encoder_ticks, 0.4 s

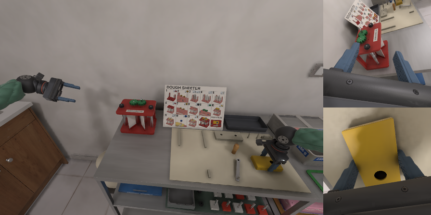R joints 58 98 -91 117 78 -59 -51, 455 -658 889, 0 0 -100, 96 -29 0, 71. L joints 75 55 -75 81 152 -74 61, 853 298 1198, -11 -94 -31, -79 27 -55, 65. Torso joints 789. Base. Camera 147 -20 1565, 79 -16 -59, -20 -98 0
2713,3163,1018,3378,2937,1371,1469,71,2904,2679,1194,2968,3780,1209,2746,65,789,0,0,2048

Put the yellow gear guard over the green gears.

2743,3166,1095,3428,2971,1269,1502,61,2904,2678,1194,2967,3781,1208,2745,65,789,0,0,2048
